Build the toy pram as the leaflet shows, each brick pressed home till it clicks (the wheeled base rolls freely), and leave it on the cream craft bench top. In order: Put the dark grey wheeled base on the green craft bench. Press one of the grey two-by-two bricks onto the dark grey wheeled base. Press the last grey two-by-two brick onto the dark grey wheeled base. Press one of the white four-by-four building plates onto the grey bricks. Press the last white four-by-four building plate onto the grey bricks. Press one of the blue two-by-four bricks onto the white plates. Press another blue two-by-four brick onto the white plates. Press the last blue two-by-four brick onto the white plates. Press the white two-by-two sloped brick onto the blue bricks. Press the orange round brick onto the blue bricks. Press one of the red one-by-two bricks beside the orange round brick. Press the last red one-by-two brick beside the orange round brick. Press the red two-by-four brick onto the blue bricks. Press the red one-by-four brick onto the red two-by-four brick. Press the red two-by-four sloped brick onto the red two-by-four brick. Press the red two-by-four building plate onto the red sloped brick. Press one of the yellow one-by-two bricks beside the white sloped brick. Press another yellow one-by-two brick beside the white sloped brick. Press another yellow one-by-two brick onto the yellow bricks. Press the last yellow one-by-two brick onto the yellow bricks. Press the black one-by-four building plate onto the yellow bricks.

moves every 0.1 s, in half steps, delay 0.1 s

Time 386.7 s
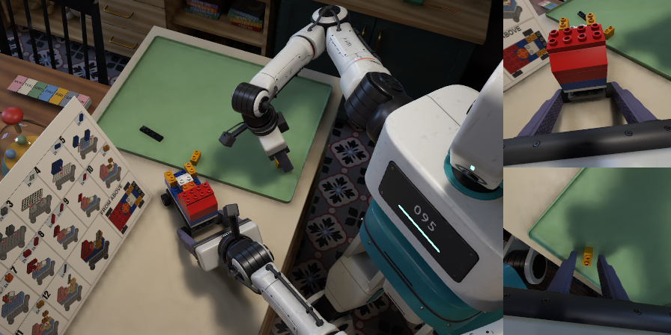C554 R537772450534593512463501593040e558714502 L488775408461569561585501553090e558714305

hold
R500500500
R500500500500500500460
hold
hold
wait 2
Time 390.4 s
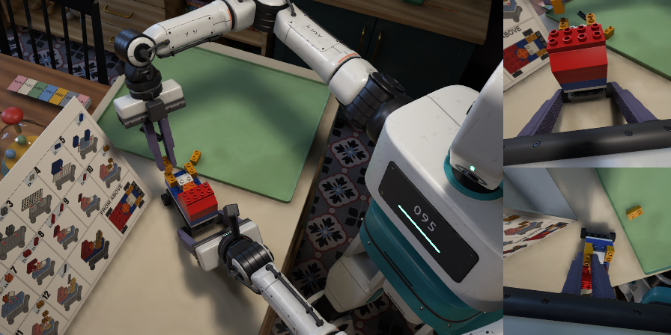C554 R468745425518593469586501551014e520690488 L488775408461569561585501553090e558714305

R501508502e502494499
R501518502e503496501
R500518500e502496499
R500512500
R498504501
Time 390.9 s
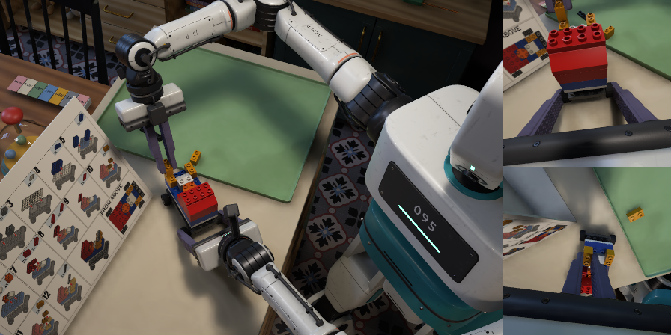C554 R468748425518593469586501551014e521689488 L488775408461569561585501553090e558714305

R498502504
R497502499
R497502495
R500502496
R503502498
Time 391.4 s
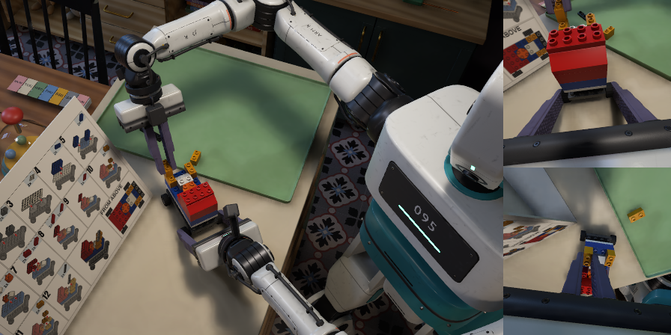C554 R467748425518593469586501552014e520688488 L488775408461569561585501553090e558714305

R503502501
R502502503
R500502504
R498502504
R497502499
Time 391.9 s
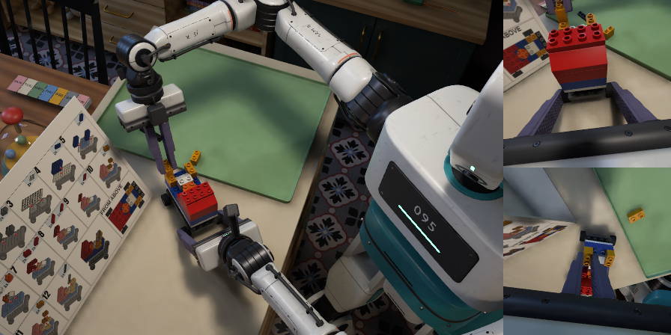C554 R468748425518593468586501551014e521689488 L488775408461569561585501553090e558714305

R497502495
R500502496
R501502497
R503504501
hold
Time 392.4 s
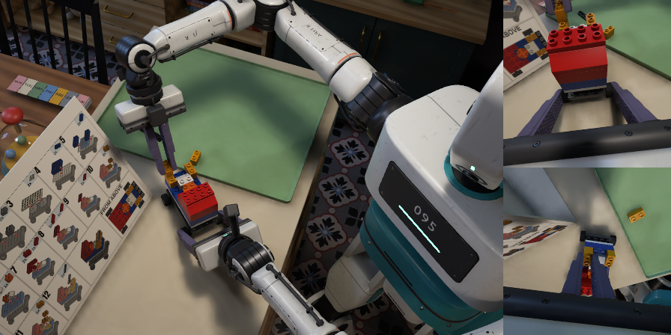C554 R468749425518593469586501551014e521689488 L488775408461569561585501553090e558714305

R501504502
R498504501
R500506500
R500510500
R500510500500500500500
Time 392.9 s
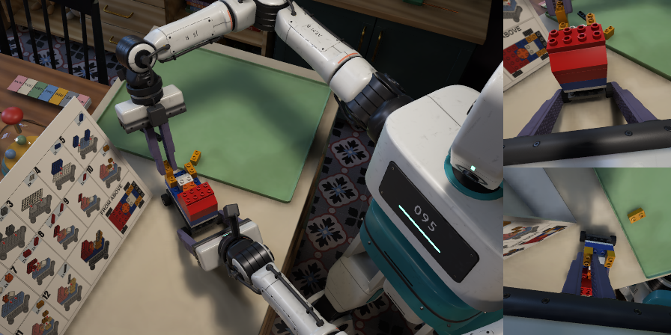C554 R468749425518593469586501551014e521689488 L488775408461569561585501553090e558714305

hold
hold
hold
R500506500
R500504500
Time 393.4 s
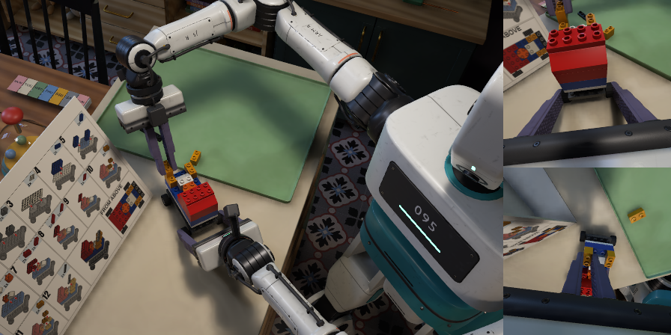C554 R468749425518593468586501552014e521689488 L488775408461569561585501553090e558714305

hold
hold
hold
hold
R500500500
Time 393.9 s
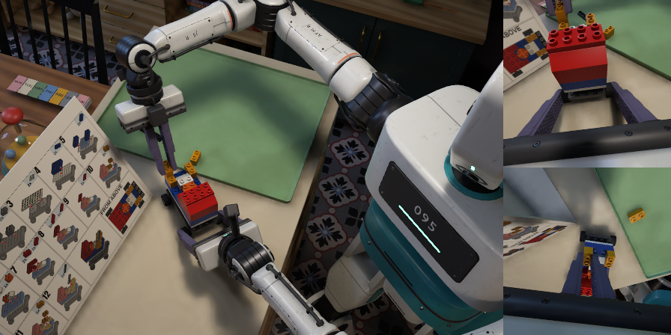C554 R468749425518593469586501552014e521689488 L488775408461569561585501553090e558714305

hold
hold
hold
R500500500500500500517
hold
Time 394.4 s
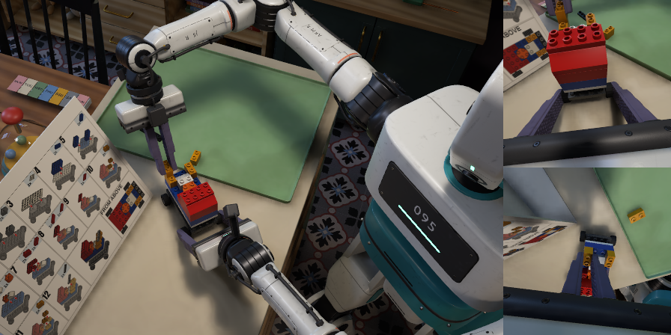C554 R468749425518593469586501551014e521689488 L488775408461569561585501553090e558714305

hold
hold
hold
hold
R500490500
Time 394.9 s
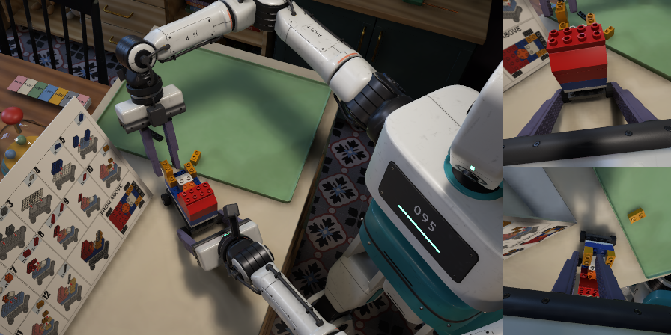C554 R468749425518593469586501551031e521689488 L488775408461569561585501553090e558714305

R500466500
R497452507502504499500
R489460525509514499500
R485482544515524498500
R483508554518530499500
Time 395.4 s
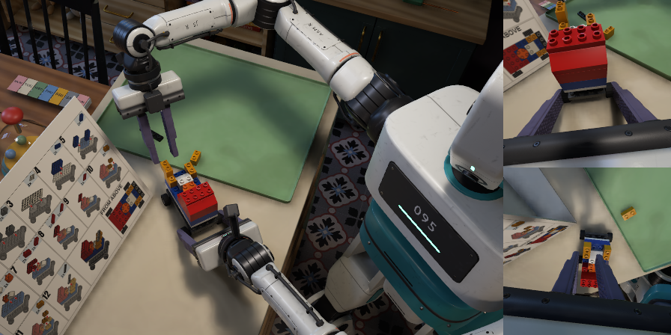C554 R466741428516594471589499545031e521688488 L488775408461569561585501553090e558714305

R487528552520532498500
R495538547520534498500
R507538543519534500500
R517538536518534503500
R525538530516532504500
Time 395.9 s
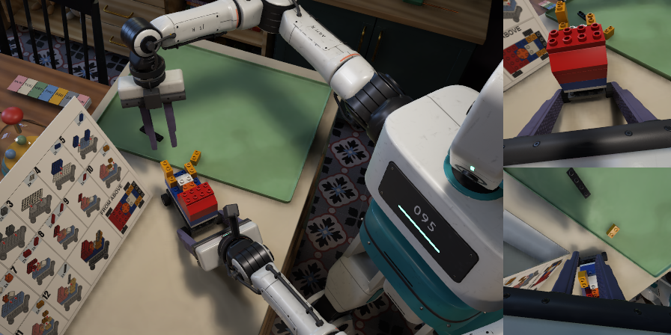C554 R464749442510598484599492514031e525693491 L488775408461569561585501553090e558714305

R532538525516532504500
R538538521516534504500
R543536517516534504500e538536517
R543532514514532503500
R538526512511526503500
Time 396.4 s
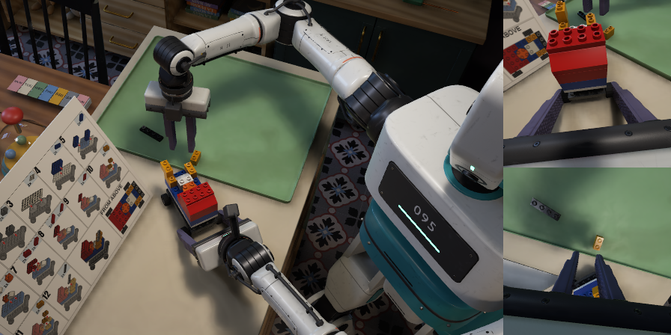C554 R474759448502600497598497482031e534705496 L488775408461569561585501553090e558714305

R526518508507518503500
R514510503
hold
R500500500
hold
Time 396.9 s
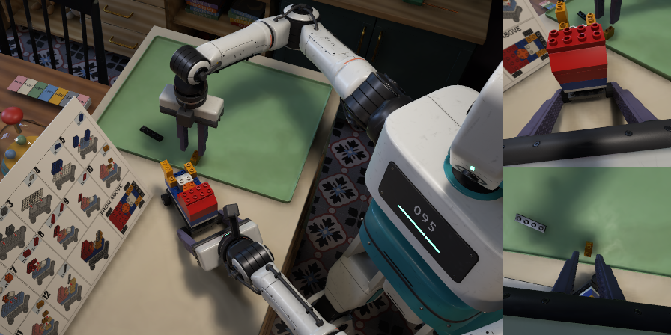C554 R478763450500600501596500471031e539710498 L488775408461569561585501553090e558714305

R500508500
R502530499500498500500
R504548500
R503548501
R500536500
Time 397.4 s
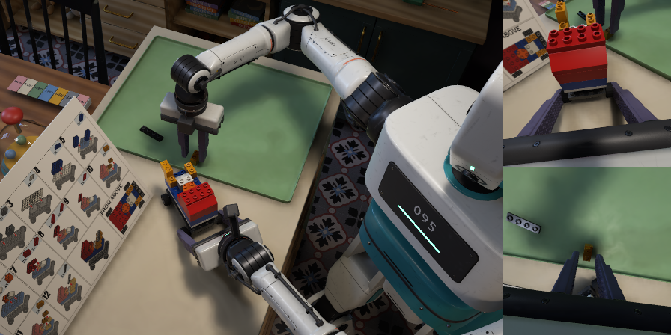C554 R479768450501600501596500472031e540711498 L488775408461569561585501553090e558714305

R500518500
hold
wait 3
R500500500500500500468
hold
hold
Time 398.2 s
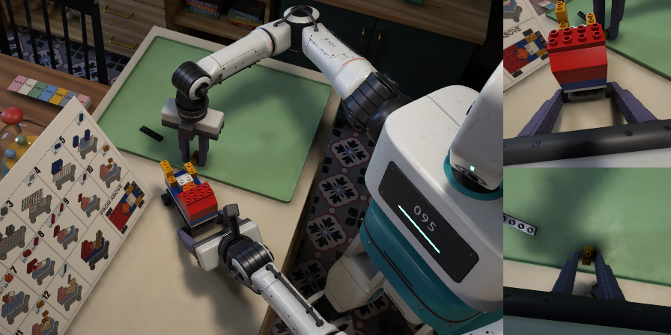C554 R479773450500600501596500472031e541712498 L488775408461569561585501553090e558714305

hold
hold
hold
R500490500
R500466500
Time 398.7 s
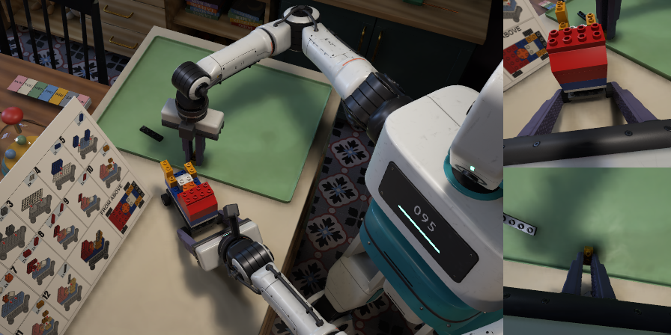C554 R479773450500600501596500472015e541711498 L488775408461569561585501553090e558714305

R500440496500496500500
R499420491502486499500
R499410482502478499500
R497412476500470500500
R497426472499466498500
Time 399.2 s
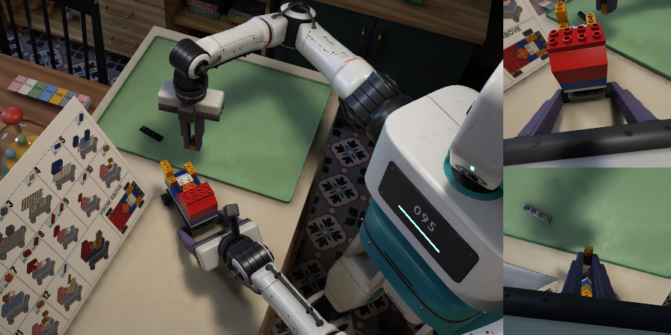C554 R479754447500600502599501484015e537709497 L488775408461569561585501553090e558714305

R497444472501466497500
R498462473500466500500
R498476473500464500500
R498488473500464500500
R498500473500466500500
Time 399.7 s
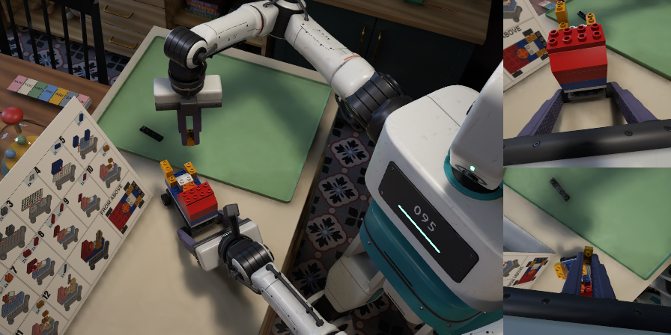C554 R479742439500600502598500517015e529699494 L488775408461569561585501553090e558714305

R498508473497466499500
R499514475497466499500
R497518476498468501500
R498518480500474500500
R499514487500482500500
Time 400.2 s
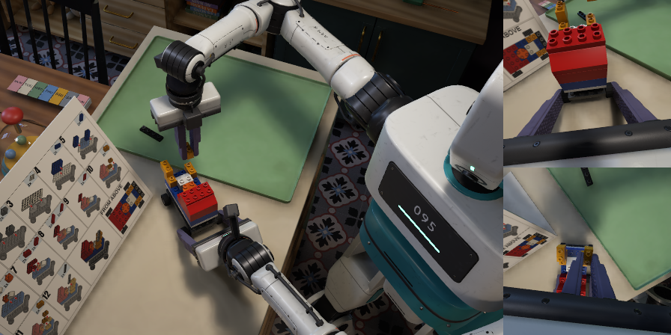C554 R479745431500600501588500547015e526694492 L488775408461569561585501553090e558714305

hold
R499502498
hold
hold
R500506500
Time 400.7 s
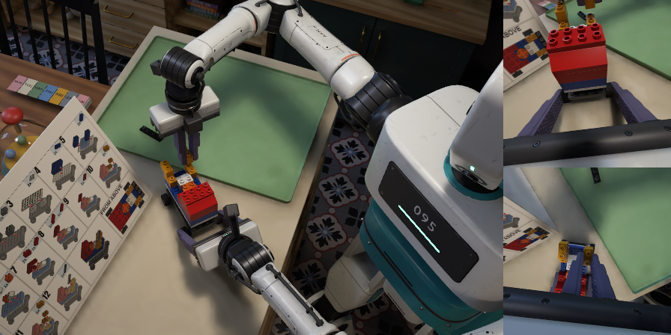C554 R479746430500600501586500552015e525693491 L488775408461569561585501553090e558714305

R501514497
R501516497
R500512500
R499506503
R498502504
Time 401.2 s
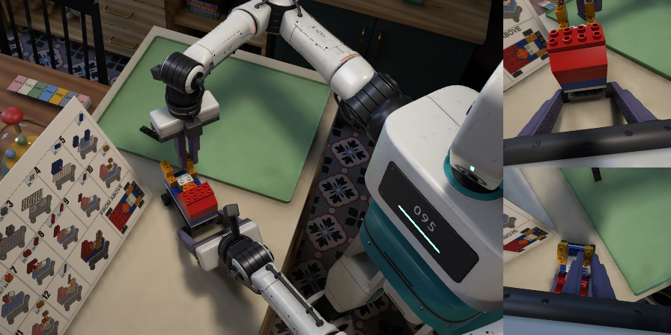C554 R479749430500600501586499552015e525693491 L488775408461569561585501553090e558714305

R497500499
R497500495
R501500495
R504502495
R504502500
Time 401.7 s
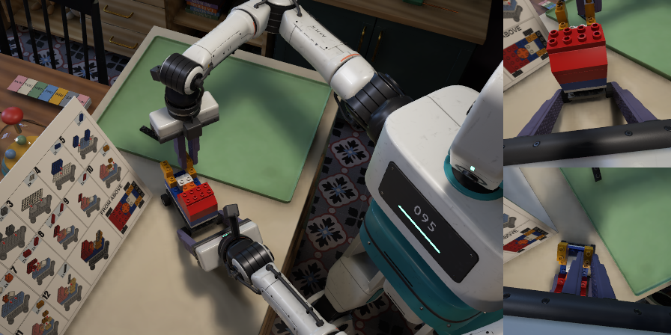C554 R479749429500600502586499552015e525693491 L488775408461569561585501553090e558714305

R504504502
R500504504500498500500
R498502504
R497502499
R498502497
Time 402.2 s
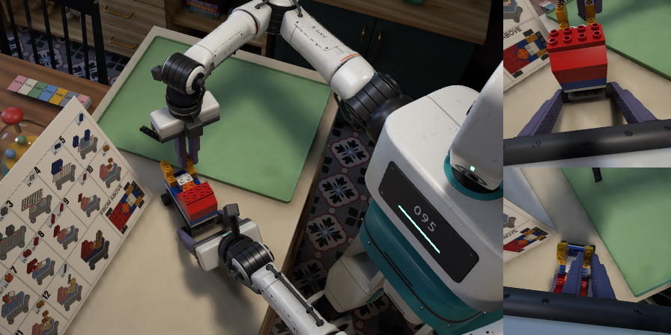C554 R479750430499600501585500552015e525694492 L488775408461569561585501553090e558714305

R500502496
R502502496
R502502499
R503502501
R501502502
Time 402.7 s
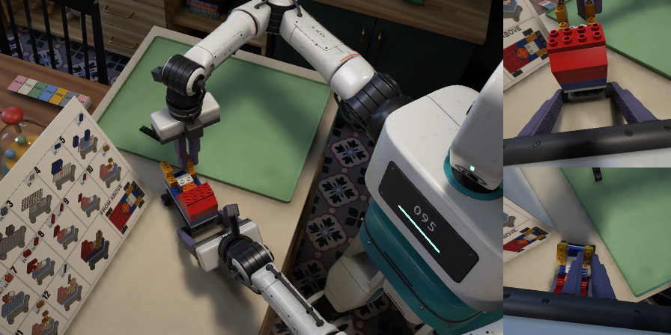C554 R479750429499600502585500552015e525693491 L488775408461569561585501553090e558714305

R500504500
R500508500
R500508500
hold
hold
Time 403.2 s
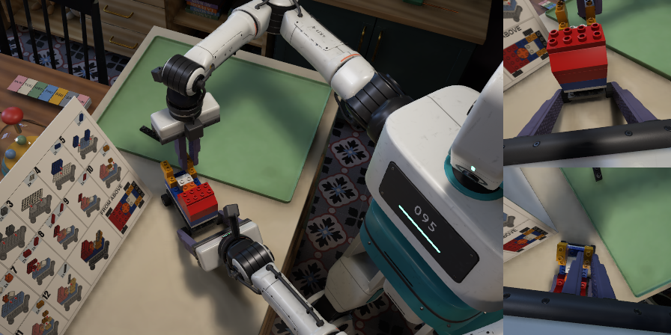C554 R479750429499600502585500552015e525694492 L488775408461569561585501553090e558714305

R500508500
hold
R500506500
R497502499
hold
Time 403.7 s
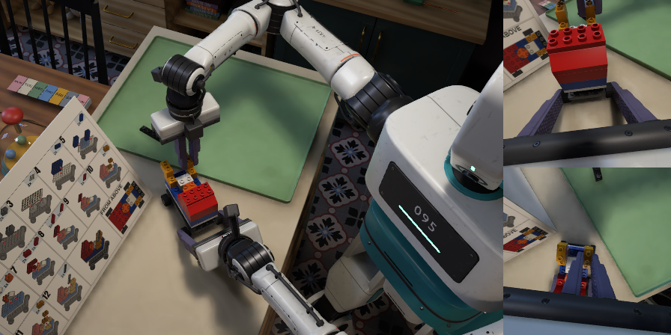C554 R479750429499600502585500552015e525694491 L488775408461569561585501553090e558714305

hold
hold
hold
hold
R500500500500500500500
hold
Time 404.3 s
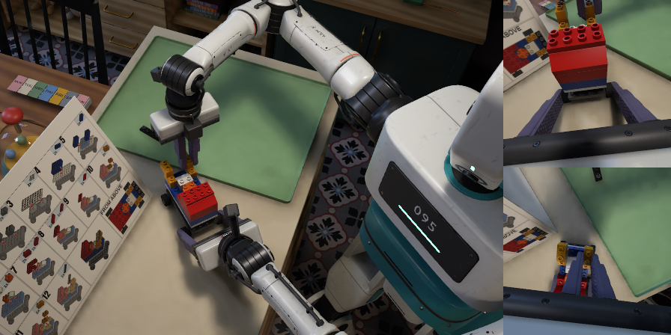C554 R479750429500600502585499552015e525693491 L488775408461569561585501553090e558714305

hold
hold
R500500500500500500537
hold
hold
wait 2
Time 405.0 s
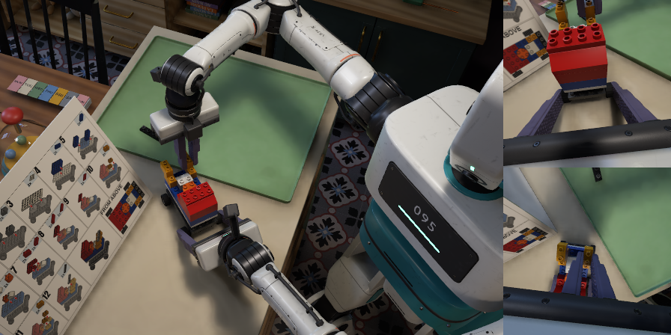C554 R479750429500600502585499552015e525693491 L488775408461569561585501553090e558714305

hold
hold
hold
R500492500
R500468500498500501500
R498452504498506501500
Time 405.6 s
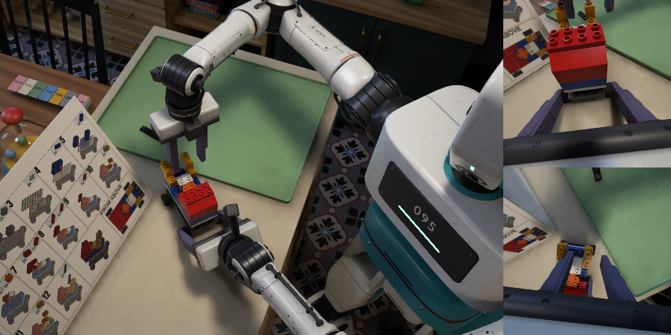C554 R479750429500600502585499552052e525693491 L488775408461569561585501553090e558714305

R487458517500516500500
R479478531502526499500
R474502539500532500500
R472518543500534500500
R471524541500534500500
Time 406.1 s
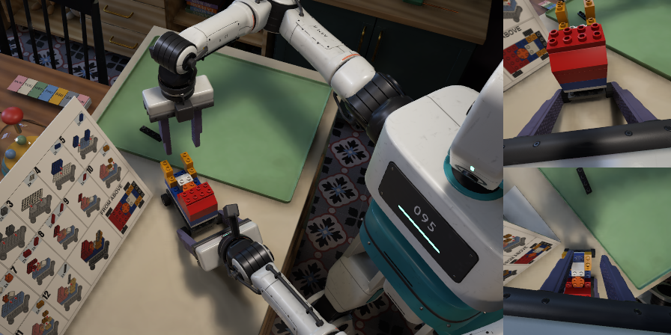C554 R474742435500600501593500536052e526694492 L488775408461569561585501553090e558714305

R473526540500534500500
R475528543501536502500
R473528544503536501500
R472528543502534499500
R472528543501534502500
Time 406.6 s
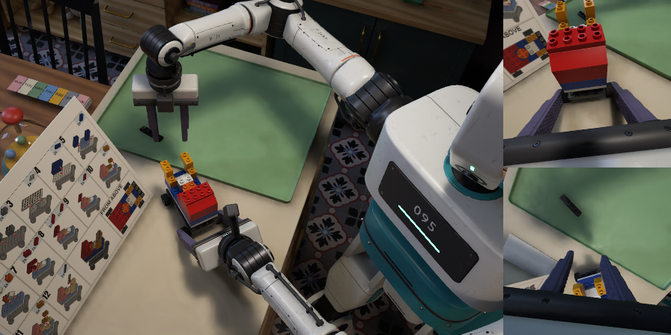C554 R466749448500600501600499504052e528698493 L488775408461569561585501553090e558714305

R472530543501534502500
R469530542501534502500
R467530543501534502500
R467530543501534502500
R470530544500534500500
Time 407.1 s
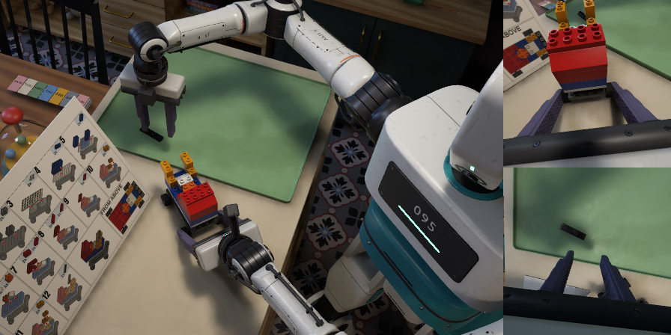C554 R457758460501600501596500471052e528699493 L488775408461569561585501553090e558714305

R473528540500532500500
R479522531501526502500
R487514522501516502500
R495506510501508502500
R499502503
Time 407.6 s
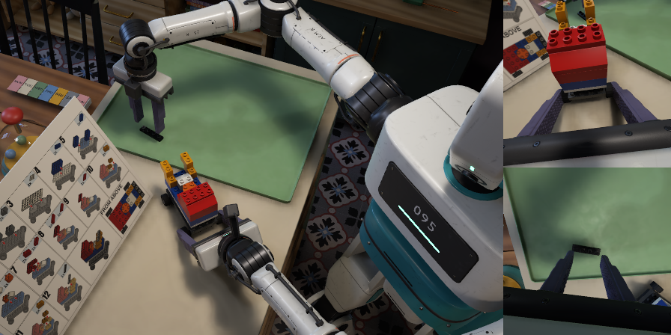C554 R451764471501600501585500448052e526696492 L488775408461569561585501553090e558714305

hold
hold
R500500500500500500528
hold
hold
hold
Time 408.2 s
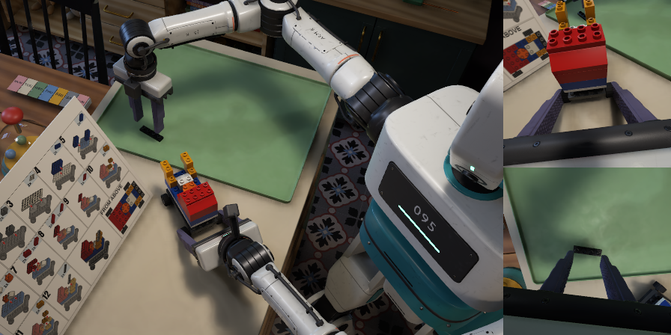C554 R451764471501600501584500446055e526696492 L488775408461569561585501553090e558714305

hold
hold
R502508499
R502530499
R503546501
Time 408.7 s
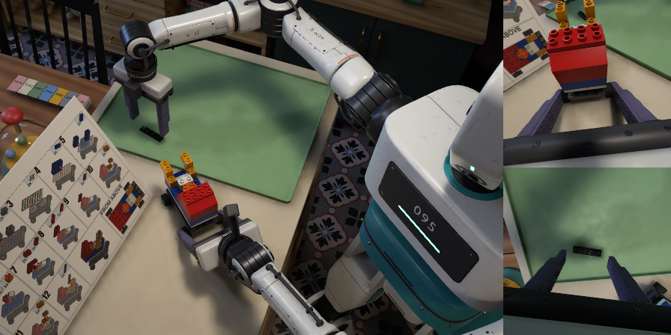C554 R451766471501600502584500446080e526696492 L488775408461569561585501553090e558714305

R500546500
R500536500
R500518500
hold
hold
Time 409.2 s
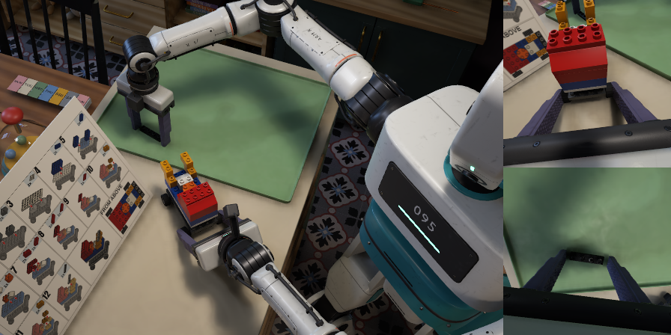C554 R451775471501600502584500446080e525695492 L488775408461569561585501553090e558714305

R502500499500500500460
R502500499500500500460
R500500500500500500460
hold
R500500500500500500460
R500500500500500500490
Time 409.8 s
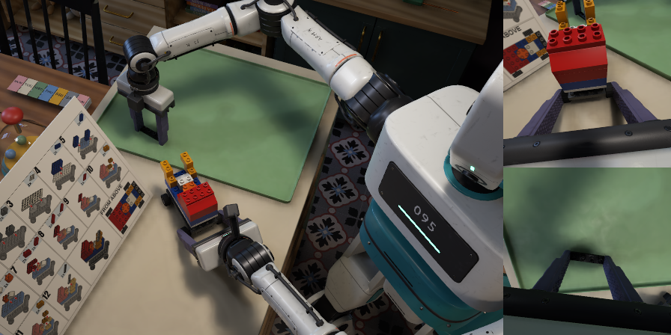C554 R451775471501600502584500447063e525695492 L488775408461569561585501553090e558714305

R500490500500500500490
R500468500500500500490
R501442495500496500500
R508420481500486500500
R515414470500476500500
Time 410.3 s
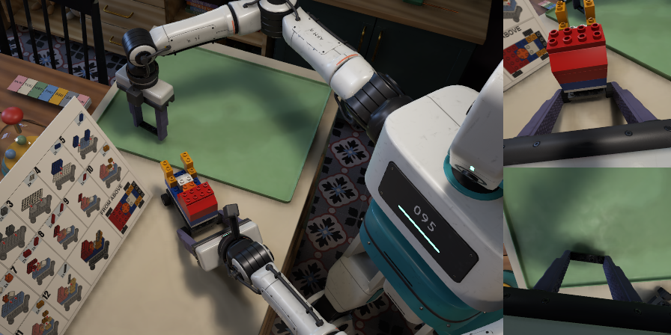C554 R451770471501600501585500447063e526697492 L488775408461569561585501553090e558714305

R519422461500470500500
R521432457501466497500
R523440456501464497500
R524450458499464498500
R522462459499464498500
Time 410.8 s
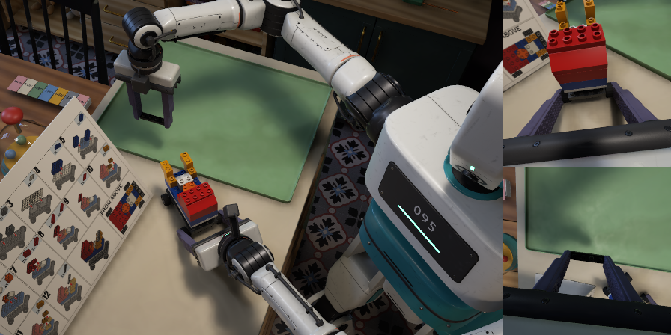C554 R456748459500600502596500474063e526696492 L488775408461569561585501553090e558714305

R519472458500466500500
R520482455500466500500
R522488454499464498500
R523494456499464498500
R521498457500466500500
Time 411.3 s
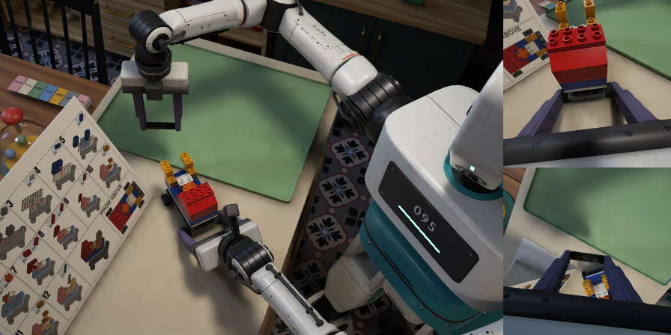C554 R462741448500600502600500504063e524692491 L488775408461569561585501553090e558714305

R521502457498466501500
R521506457497466499500
R519508458499466498500e489492493
R517510462500468500500
R515510470500474500500
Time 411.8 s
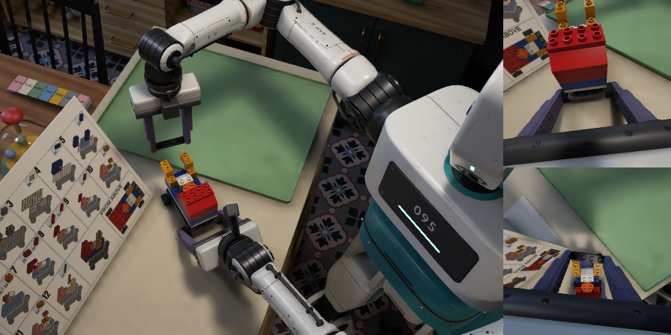C554 R469741434499600502592500539063e522688489 L488775408461569561585501553090e558714305

R511506479497482499500
R505504490
hold
hold
hold
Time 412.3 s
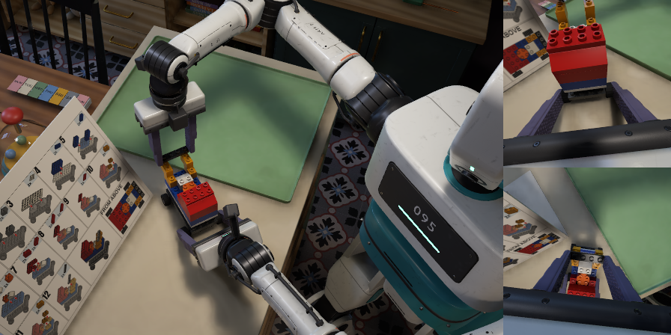C554 R472743429499600501585500552063e522688489 L488775408461569561585501553090e558714305

R500508500
R501514502501498502500
R501514502
R500510500500500500500
R500508500
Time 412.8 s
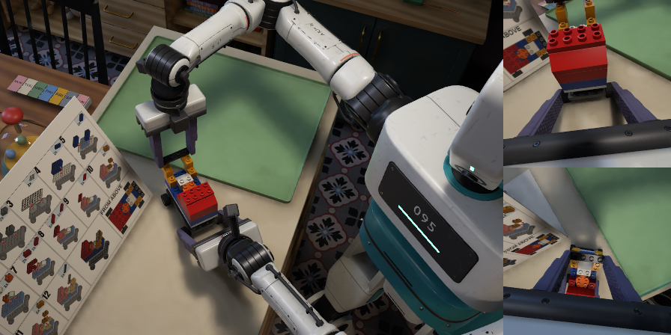C554 R472745429499600501585500553063e522688489 L488775408461569561585501553090e558714305

hold
hold
R498506501
hold
hold
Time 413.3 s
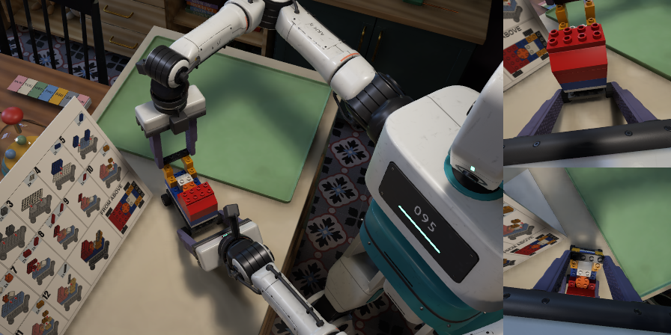C554 R472746429499600501585500553063e522688489 L488775408461569561585501553090e558714305

R500506500
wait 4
R499506498
hold
R502506499
hold
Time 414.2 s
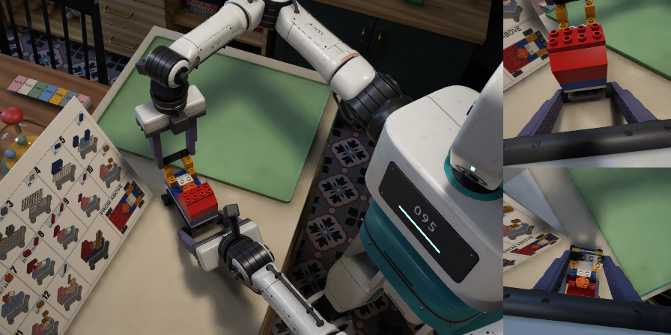C554 R472746429499600502585500553063e521688489 L488775408461569561585501553090e558714305

R499508498500500500500
R501508497
R502506499
R502506499
R501506497
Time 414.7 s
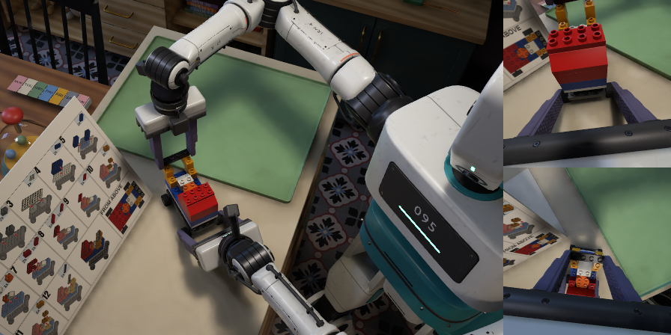C554 R472746429499600502585499553063e521688488 L488775408461569561585501553090e558714305

hold
R502506499
hold
hold
hold
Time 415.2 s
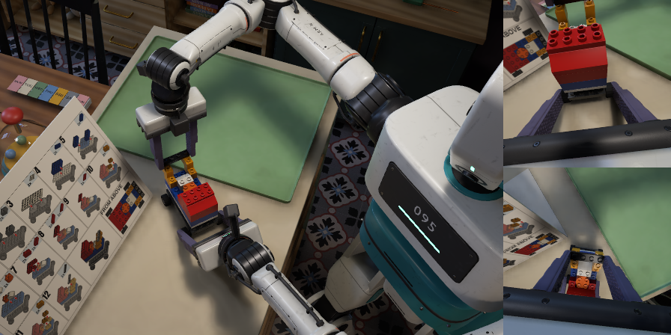C554 R472746429499600502585500552063e521688489 L488775408461569561585501553090e558714305

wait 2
R502506499
R502510499
R502512499
R502510499
R503512498
R503514498
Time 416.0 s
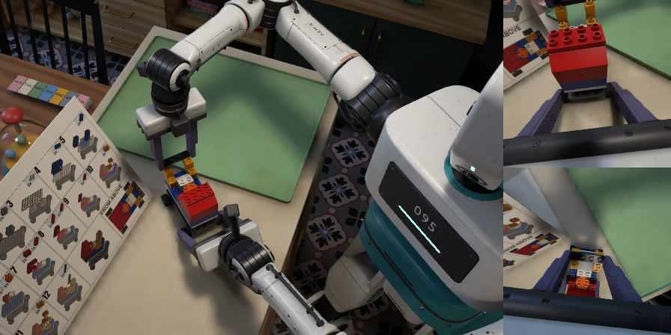C554 R472747429499600502585500552063e521688489 L489775408461569561585501553090e558714305

hold
hold
hold
hold
R501510502
R499508503
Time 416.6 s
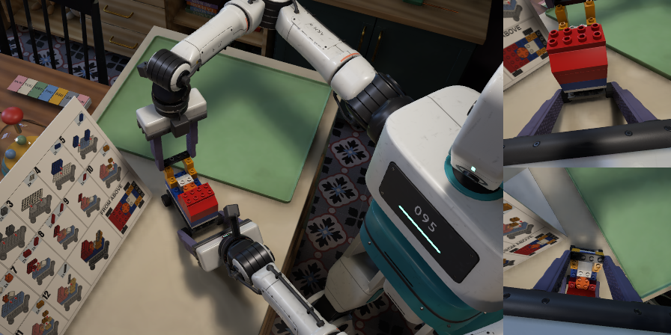C554 R472747429499600502585500552063e521688489 L489775407461569561585501553090e558714305

R499506503
hold
R501504502
hold
hold
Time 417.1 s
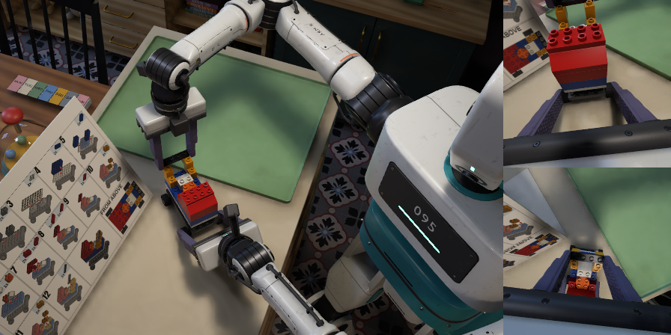C554 R472747429499600502585500552063e522688489 L488775408461569561585501553090e558714305

hold
R500500500500500500500
hold
hold
hold
